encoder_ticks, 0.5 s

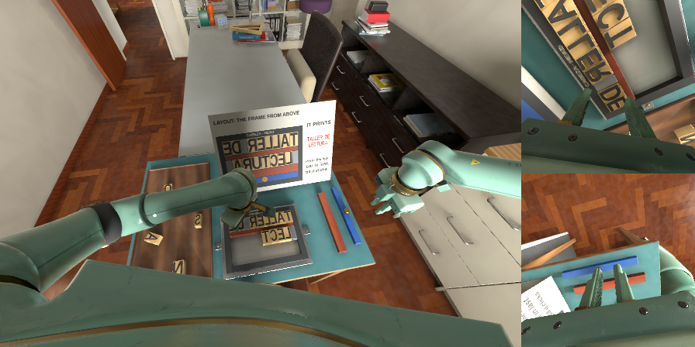R joints 85 59 -111 109 -127 76 -74, 400 -301 131, 0 0 -100, -96 -29 0, 18. L joints 36 26 -68 110 79 -121 -4, 330 100 68, 2 4 -100, -91 42 0, 53. Torso joints 409. Base. Camera 114 10 654, 56 8 -83, 13 -99 0
3015,2715,783,3288,609,2914,1208,18,2453,2348,1275,3295,2947,667,2002,53,409,0,0,2048

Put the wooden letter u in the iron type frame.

3016,2715,783,3289,608,2915,1208,18,2478,2558,1301,3310,2890,907,1116,53,409,0,0,2048
